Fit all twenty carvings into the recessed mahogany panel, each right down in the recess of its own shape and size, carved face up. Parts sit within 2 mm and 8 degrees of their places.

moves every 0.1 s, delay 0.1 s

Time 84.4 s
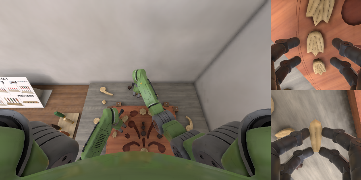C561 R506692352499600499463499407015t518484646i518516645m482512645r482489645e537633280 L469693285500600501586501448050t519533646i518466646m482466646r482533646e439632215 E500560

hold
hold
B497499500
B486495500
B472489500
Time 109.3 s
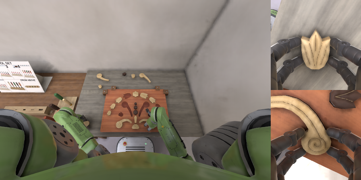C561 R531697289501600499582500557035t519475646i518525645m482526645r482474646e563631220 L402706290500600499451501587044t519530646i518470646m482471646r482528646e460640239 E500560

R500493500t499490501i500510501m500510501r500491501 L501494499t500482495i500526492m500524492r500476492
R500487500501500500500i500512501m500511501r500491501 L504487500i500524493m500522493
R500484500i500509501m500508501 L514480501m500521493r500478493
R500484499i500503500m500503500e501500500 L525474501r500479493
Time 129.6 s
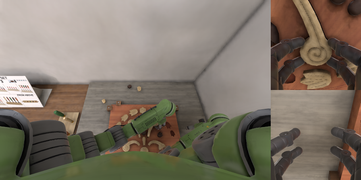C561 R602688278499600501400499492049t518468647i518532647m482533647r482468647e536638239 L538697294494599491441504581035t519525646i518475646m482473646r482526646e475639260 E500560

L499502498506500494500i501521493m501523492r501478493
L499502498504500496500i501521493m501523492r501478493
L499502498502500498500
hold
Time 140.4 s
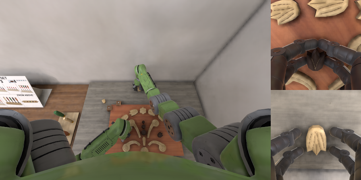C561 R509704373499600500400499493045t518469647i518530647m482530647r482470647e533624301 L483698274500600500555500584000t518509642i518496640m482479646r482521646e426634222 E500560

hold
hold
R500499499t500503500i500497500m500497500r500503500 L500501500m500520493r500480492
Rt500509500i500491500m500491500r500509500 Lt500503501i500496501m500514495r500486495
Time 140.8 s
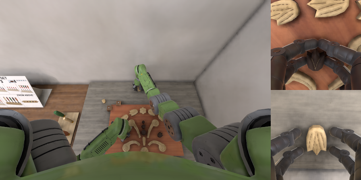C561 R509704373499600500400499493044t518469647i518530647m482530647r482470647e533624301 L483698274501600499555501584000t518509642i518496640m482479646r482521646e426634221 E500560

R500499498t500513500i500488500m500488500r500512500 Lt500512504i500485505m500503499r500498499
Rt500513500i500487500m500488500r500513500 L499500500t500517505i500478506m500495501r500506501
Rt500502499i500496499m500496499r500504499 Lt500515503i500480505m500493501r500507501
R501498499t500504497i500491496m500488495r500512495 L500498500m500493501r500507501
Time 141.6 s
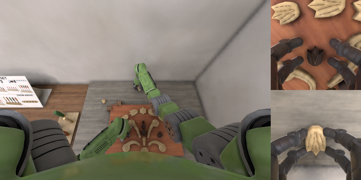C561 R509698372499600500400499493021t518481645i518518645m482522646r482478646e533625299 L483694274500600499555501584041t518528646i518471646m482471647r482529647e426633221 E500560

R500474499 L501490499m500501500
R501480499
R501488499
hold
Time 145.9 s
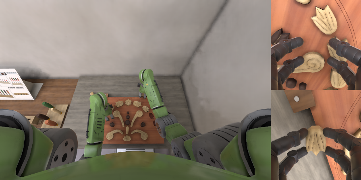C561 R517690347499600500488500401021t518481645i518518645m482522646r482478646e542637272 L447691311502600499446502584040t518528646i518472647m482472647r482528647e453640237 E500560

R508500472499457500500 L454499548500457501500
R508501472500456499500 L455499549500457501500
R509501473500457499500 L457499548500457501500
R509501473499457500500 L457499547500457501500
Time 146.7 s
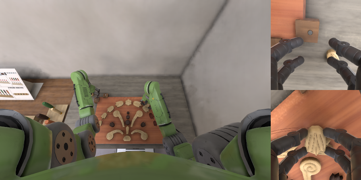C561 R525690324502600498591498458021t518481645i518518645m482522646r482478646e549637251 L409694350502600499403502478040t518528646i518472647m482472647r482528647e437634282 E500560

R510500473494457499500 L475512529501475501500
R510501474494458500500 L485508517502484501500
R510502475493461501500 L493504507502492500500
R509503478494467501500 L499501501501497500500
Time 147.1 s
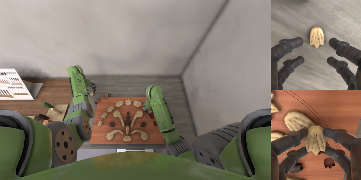C561 R529690312505600492598496519021t518481645i518518645m482522646r482478646e552634243 L399699360502600500414502448040t518528646i518472647m482472647r482528647e431629290 E500560

R506503483495475501500
R503504489497484500500
R502503495498492500500
L501500500
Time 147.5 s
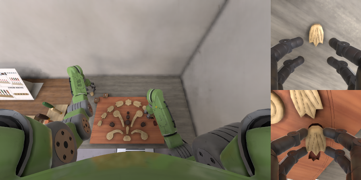C561 R531692307508599488587499549021t518481645i518518645m482522646r482478646e553633242 L398699361502600500415502447040t518528646i518472647m482472647r482528647e431629291 E500560

hold
hold
hold
hold
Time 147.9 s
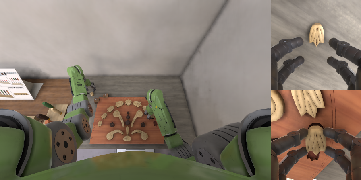C561 R532692306508599488587499550021t518481645i518518645m482522646r482478646e553633241 L399699361502600500415502447040t518528646i518472647m482472647r482528647e431629291 E500560

hold
hold
L501498499
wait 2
Rt500512496m501476490r501525489
hold
R501503498 L500501499
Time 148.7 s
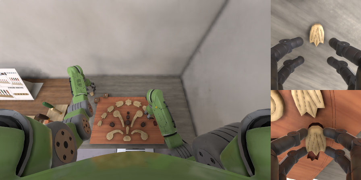C561 R532692306508599488587499550021t518481645i518518645m482522646r482478646e553633242 L399699361502600501415502447040t518528646i518472647m482472647r482528647e431629291 E500560

R501510497 L500504499
R501512498 L500506498500501501500
R501507500 L501507498
R500502501500500500500 L501508498
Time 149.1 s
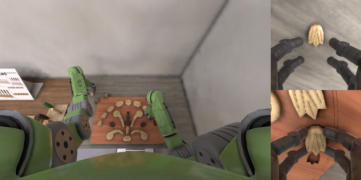C561 R532696306508599487587499550021t518481645i518518645m482522646r482478646e553634241 L398701361501600500415501448040t518528646i518472647m482472647r482528647e431629291 E500560

R499500502i501483494m501476490r501525489 L500507498
R499501501502500501500 L500506499
R500502500505500502500 L500506500
R501502499507499504500 L500505500500501500500
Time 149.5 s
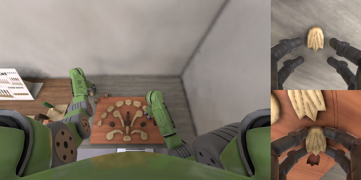C561 R532696307507599490587499550021t518482645i518519645m482522646r482478646e553634241 L398704361501600500415501448040t518528646i518472647m482472647r482528647e431629292 E500560

R501503499508499505500 L500504500
R501503498507500504500 L500502500
hold
R500502499502500501500
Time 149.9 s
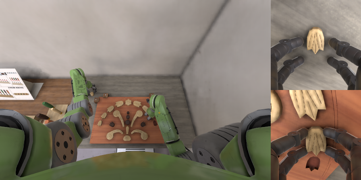C561 R532697306502600499587499550021t518482645i518518645m482522646r482478646e555635234 L398705361501600500414501449040t518528646i518472647m482472647r482528647e430629292 E500560

hold
R500501499
hold
hold
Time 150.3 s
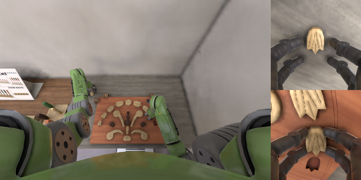C561 R532697306502600500587499550021t518482645i518519646m482522646r482478646e555635233 L398706361501600500414501449040t518528646i518472647m482472647r482528647e431629292 E500560

Rt500506498i500491497m500487496r500513496 Lt500495500i500506500m500506500r500494500
Rt499500500i500499500m500499500r500501500 L501498500500499500500t500489500i500511500m500511500r500488500
Rt500499500i500501500m500501500r500499500 Lt500489500i500512500m500512500r500488500
Rt500498500i500501500m500501500r500499500 Lt500497500i500505499m500505499r500495499
R500500499t500498500i500502500m500502500r500498500 Lt500493497i500512495m500511496r500490496
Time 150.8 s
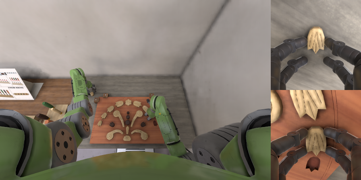C561 R532697306502600500587499550024t518480646i518520646m482524646r482477646e555635233 L398705361501600500415501448024t518520647i518479647m482482647r482518647e431629292 E500560

R501498499t500497500i500503500m500503500r500497500 L500498499t500487494i500521491m500517492r500483492
R501493499t500496500i500504500m500504500r500496500 L500492498t500483493i500524490m500520491r500480491
R501487499i500505500 L500484498t500482493i500525490m500515493r500484493
R501484499t500497500m500501500r500499500 L501476499t500482493
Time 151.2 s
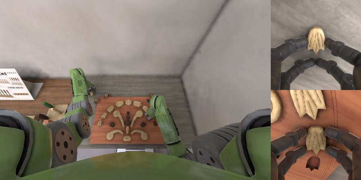C561 R532695306501600500586499550031t518476646i518523646m482527646r482474646e555634232 L398703361501600500415501448022t518519646i518481646m482494641r482506641e431629291 E500560

R501485498t500497501i500503501 L501472499
R501491499r500500501 L501475499500501500500
L500480500
Ri500501500 L500489500
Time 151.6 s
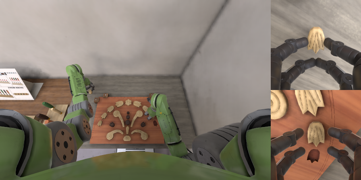C561 R532690306501600500587499550038t518473647i518527647m482527646r482473646e555633233 L398693361501600501414501449022t518519646i518481646m482494641r482505642e431629291 E500560

Rm500500501
R500499499501500500500
R500499499 L501498499
hold
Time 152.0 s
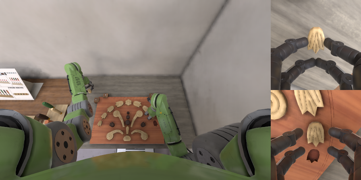C561 R532690306501600501587499550039t518473647i518528647m482528647r482473647e555633232 L398692361501600500414501449022t518519646i518481646m482494641r482505642e431628290 E500560

hold
hold
hold
B496502500
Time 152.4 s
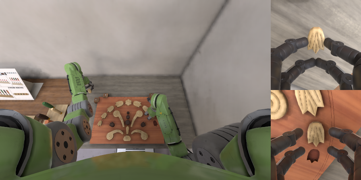C561 R532690306501600501587499550039t518473647i518528647m482527647r482473647e555633233 L398691361501600500414501449022t518519646i518481646m482494641r482505642e431628291 E500560

B487509500
B474519500
B464526500
B460529500
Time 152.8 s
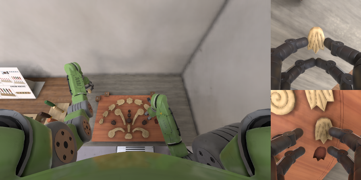C562 R531690304501600500587499550039t518473647i518528647m482527647r482473647e553633229 L397691359501600500414500449022t518519646i518481646m482494641r482505642e429629287 E500560

B464526500
B474519500
hold
hold
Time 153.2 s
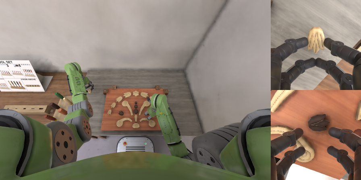C561 R534689308502600502587497550039t518473647i518528647m482527647r482473647e558633237 L400691363502600502414502449022t518519646i518481646m482494641r482505642e434629295 E500560

hold
R503502504499500501500
hold
hold
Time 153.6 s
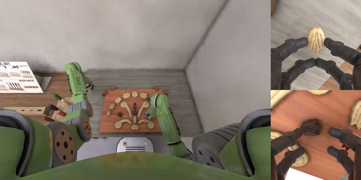C562 R531690305500600500587500550039t518473647i518528647m482527647r482473647e553633230 L397691360501600500414501449022t518519646i518481646m482494641r482505642e429628288 E500560

hold
hold
hold
hold
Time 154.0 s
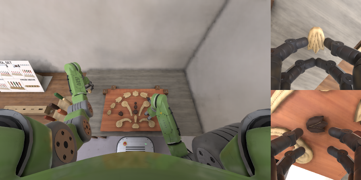C561 R532690306501600500587499550039t518473647i518528647m482527647r482473647e556633234 L398691362501600501414502449022t518519646i518481646m482494641r482505642e432628292 E500560

L502500501
R503498500500501500500 L503499498500501500500
R506496501500504500500 L506498495500504500500
R516494508500511500500 L517498491500511500500
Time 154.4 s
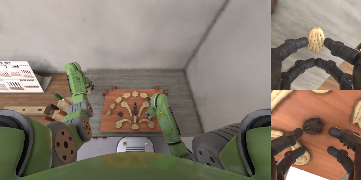C561 R533689306501600500588499548039t518473647i518528647m482527647r482473647e555633233 L399691360501600500413501451022t518519646i518481646m482494641r482505642e432629290 E500560

R530493520500521500500 L533498486500521500500
R545494529500531500500 L548499482500530500500
R556496531500539500500 L559500479500536500500
R561498527500545499500 L564501477499539500500
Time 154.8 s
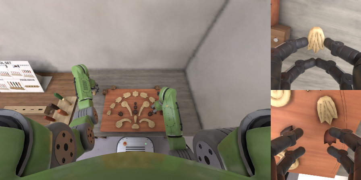C561 R550687317500600499600500509039t518473647i518528647m482527647r482473647e551634242 L417691355501600500401501488022t518519646i518481646m482494641r482505642e441635281 E500560

R562499521500550499500 L565501476499541500500
R560500512500552499500 L565500476500541499500
R557500503500553498500 L564500475500541499500
R552500492500553498500 L564500476499541499500
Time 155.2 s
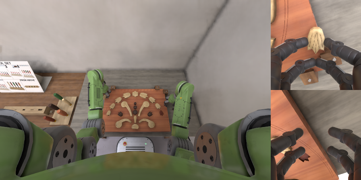C561 R574687324499600499579500439039t518473647i518528647m482527647r482473647e552635251 L444691345500600500411500545022t518519646i518481646m482494641r482505642e450639268 E500560

R547500483500553498500 L563501477499541499500
R542500473500553499500 L563500478499541499500
R537501463500553499500 L563500478500541499500
R530502453499553499500 L563499476500541499500
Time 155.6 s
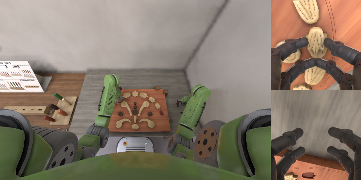C561 R592688315499600499515500401039t518473647i518528647m482527647r482473647e552637250 L471691337499600499451501587022t518519646i518481646m482494641r482505642e455639261 E500560

R524501444499552499500 L563499474500541499500
R519500438499549499500 L563499474499541499500
R514499434499545499500 L564498475499541499500
R510500439499539499500 L565498477498541498500
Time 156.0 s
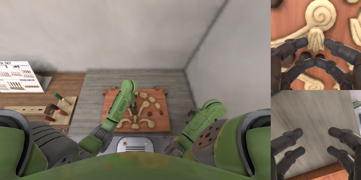C561 R602688291499600500447499415039t518473647i518528647m482527647r482473647e543638242 L498691327498600499509501600022t518519646i518481646m482494641r482505642e460639261 E500560

R506501449499530500500 L565499479497541497500
R502502464498520500500 L565500479497541496500
R500501479498512500500 L566500478496541496500
R500500490 L565500478496540495500
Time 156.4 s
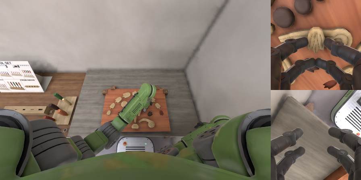C561 R604688275499600500422499437039t518473647i518528647m482527647r482473647e536637240 L525691318500600495563504578022t518519646i518481646m482494641r482505642e471636266 E500560

L564500478496539494500
R499500498 L557501480497535494500
L546501483497529495500
L530502488498520496500
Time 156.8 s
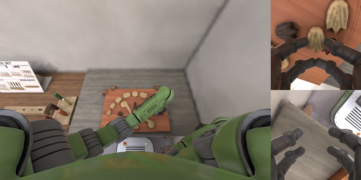C561 R604688274498600499422498438039t518473647i518528647m482527647r482473647e536637240 L549692310501599489593503537022t518519646i518481646m482494641r482505642e484630271 E500560

L516501493499511496500
L506500497
L502499498500501499500
L500499499
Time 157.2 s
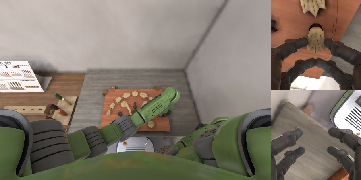C561 R604688274499600499422498438039t518473647i518528647m482527647r482473647e536637240 L553692308503599488596500528022t518519646i518481646m482494641r482505642e487629271 E500560

L499499499500500499500
hold
L499500499
hold
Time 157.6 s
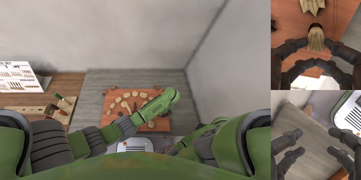C561 R604688274498600499422498438039t518473647i518528647m482527647r482473647e536637240 L553692308504599488596500528022t518519646i518481646m482494641r482505642e487629271 E500560

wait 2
R498499499 L498499499
L497499499
R498499499
hold
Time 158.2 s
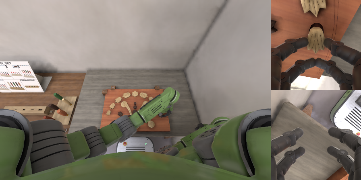C561 R604688274499600499422498438039t518473647i518528647m482527647r482473647e535637240 L553692308504599488596500528022t518519646i518481646m482494641r482505642e486630271 E500560

hold
L500507499
L501513498
L500510499
L498504501500500500500
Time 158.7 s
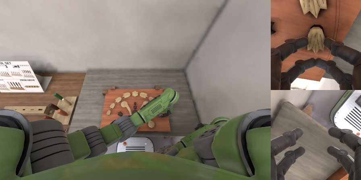C561 R604688274499600499422498438039t518473647i518528647m482527647r482473647e535637240 L553696308504599488596500528022t518519646i518481646m482494641r482505642e487630271 E500560

L498501502
L498500502
L499501500504500501500
L499502498508500502500
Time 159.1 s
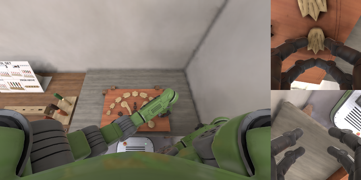C561 R604688274498600499422498438039t518473647i518528647m482527647r482473647e535637240 L553696309504599488596500528022t518519646i518481646m482494641r482505642e487630271 E500560

L499503497510500503500
L499503497509500502500
L499503497506500501500
L499502497503500501500
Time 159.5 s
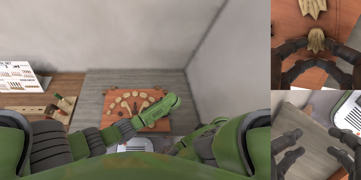C561 R604688274498600499422498438039t518473647i518528647m482527647r482473647e535637240 L553698308500600500596500528022t518519646i518481646m482494641r482505642e486632267 E500560

hold
hold
hold
L499500499t500491497i500513496m500505498r500495498
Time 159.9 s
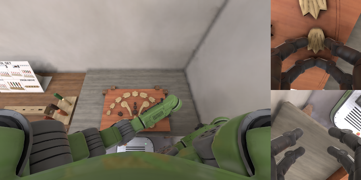C561 R604688274498600499422498438039t518473647i518528647m482527647r482473647e535637240 L553698308499600502596500528022t518519646i518481646m482494641r482505642e486632267 E500560

Lt500501500i500501500m500501500r500499500
L499499499i500499500m500499500r500501500
Lt500501500i500498500m500499500r500501500
L499499499t500501500i500498500m500498500r500502500
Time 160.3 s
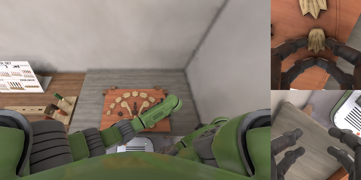C561 R604688274498600499422498438039t518473647i518528647m482527647r482473647e535637240 L553698308499600502596500528026t518521646i518479646m482492642r482507642e486632267 E500560

L499497499t500502500i500497500m500497500r500503500
L498492499t500505500i500495500m500490502r500511502
L495486499t500504500i500497500m500487503r500513503
L485479500500499500500t500501500m500488503r500512503
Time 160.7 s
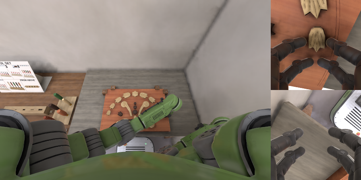C561 R604688274498600499422498438039t518473647i518528647m482527647r482473647e535637240 L552695307499600502596500528034t518526647i518475646m482485644r482515644e485632267 E500560

L472475502500498500500m500492502r500508502
L456475505499497501500m500495502r500505502
L443479506499497501500r500503501
L435487506499497501500
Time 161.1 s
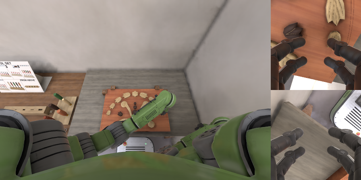C561 R604688274498600499422498438039t518473647i518528647m482527647r482473647e535637240 L536685309500600501595500531033t518525647i518475646m482476646r482524646e474634263 E500560

L432494505499496502500r500501500
L432497505499496502500
L432498506500496501500
L432499506500496501500
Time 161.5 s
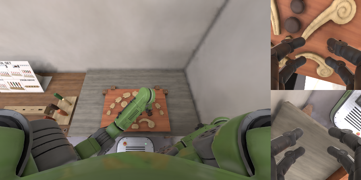C561 R604688274498600499422498438039t518473647i518528647m482527647r482473647e536637240 L508683312500600501593500536033t518525647i518475646m482476647r482524647e458635254 E500560

L432500505500496502500
L432501505500496502500
L431502506500496501500
L431502507500496501500
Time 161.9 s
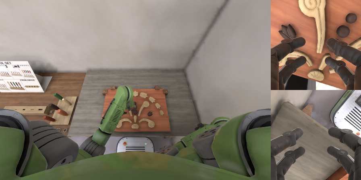C561 R604688274498600499422498438039t518473647i518528647m482527647r482473647e536637240 L480683314500600500591500542033t518525647i518475646m482476647r482524647e451635244 E500560

L432502507500496502500
L433501507500496502500
L433500507500496502500
L432500508500496502500
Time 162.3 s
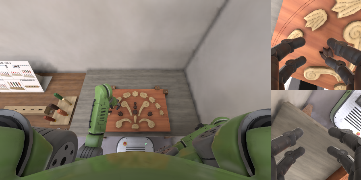C561 R604688274499600499422498438039t518473647i518528647m482527647r482473647e536637240 L452683317500600500588500547033t518525647i518475646m482476647r482524647e452633241 E500560

L431500507500496502500
L433501507500496501500
L437502506500496501500
L447502506
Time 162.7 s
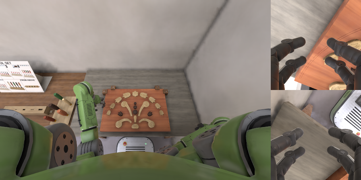C561 R604688274499600499422498438039t518473647i518528647m482527647r482473647e536637240 L425684319500600500585500552033t518525647i518475646m482476647r482524647e451632248 E500560

L459502504500498502500
L474501502
L486500500
hold
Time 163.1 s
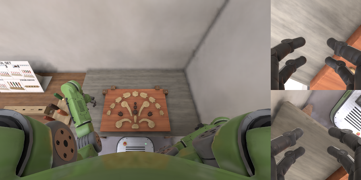C561 R604688274499600499422498438039t518473647i518528647m482527647r482473647e536637240 L413685320499600500584501554033t518525647i518475646m482476647r482524647e448632253 E500560

hold
hold
hold
hold
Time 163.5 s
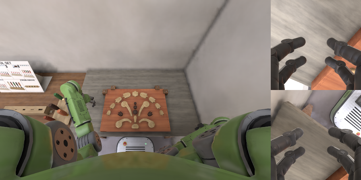C561 R604688274499600499422498438039t518473647i518528647m482527647r482473647e536637240 L412685320498600500584502554033t518525647i518475646m482476647r482524647e448632253 E500560

L500500500
hold
hold
hold
